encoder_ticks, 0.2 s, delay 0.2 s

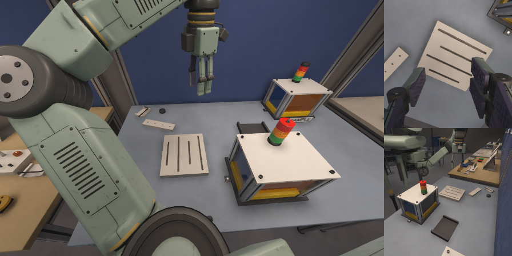R joints -38 124 61 92 51 113 4, 603 -144 311, -1 1 -100, -97 -25 1, 54. Torso joints 617. Base. Camera 235 -21 500, 69 -19 -70, -27 -96 0
1620,3457,2746,3096,2634,3332,2094,54,617,0,0,2048

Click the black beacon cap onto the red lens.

1613,3440,2786,3084,2666,3312,2082,64,617,0,0,2048
